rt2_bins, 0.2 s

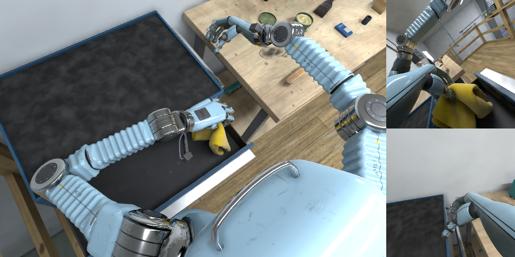R 664 126 1082, -41 55 -73, 88 44 -16, 55, tips 17 54 128, 25 125 128, 7 125 127, -11 125 123, -28 128 106. L 414 66 990, 9 -12 -99, -64 76 -15, 5, tips 15 -81 125, 25 -102 128, 6 -104 128, -11 -96 123, -28 -98 106. Camera 64 152 1709, 41 -1 -91, 17 -98 9

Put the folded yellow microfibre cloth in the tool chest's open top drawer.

0 128 128 128 128 128 128 126 128 128 128 128 128 128 128 128 128 128 128 128 128 128 128 116 137 126 150 145 129 255 128 128 128 128 128 128 128 128 128 128 128 128 128 128 128
